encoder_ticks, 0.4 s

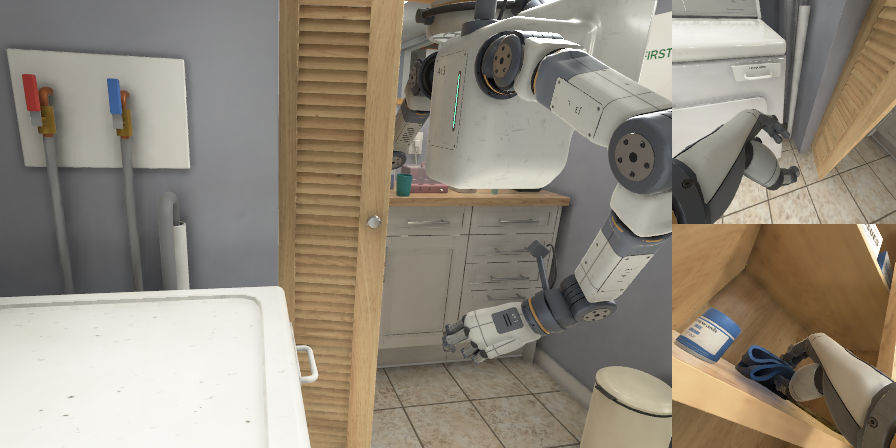R joints 0 45 0 79 48 24 -3, 549 -443 1127, 92 -15 -35, 35 -5 94, 7, tips 16 39 123, 23 61 125, 6 61 126, -10 43 56, -22 42 51. L joints -1 71 -103 103 81 50 7, 96 183 862, 0 -61 -79, -100 0 1, 45, tips 15 -17 124, 24 -77 125, 6 -77 125, -10 -40 66, -21 -39 60. Torso joints 740. Camera 471 789 1256, -19 -95 -26, -98 19 4
2046,2554,2050,2947,2589,2324,2013,7,16,39,123,23,61,125,6,61,126,-10,43,56,-22,42,51,2037,2851,877,3216,2974,2620,2126,45,15,-17,124,24,-77,125,6,-77,125,-10,-40,66,-21,-39,60,740

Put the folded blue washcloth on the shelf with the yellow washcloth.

2032,2555,2054,2950,2588,2338,2016,0,16,49,120,22,53,123,6,53,123,-11,42,56,-21,42,52,2037,2851,877,3216,2974,2620,2126,45,15,-16,124,24,-77,125,6,-78,125,-10,-40,66,-22,-39,60,740
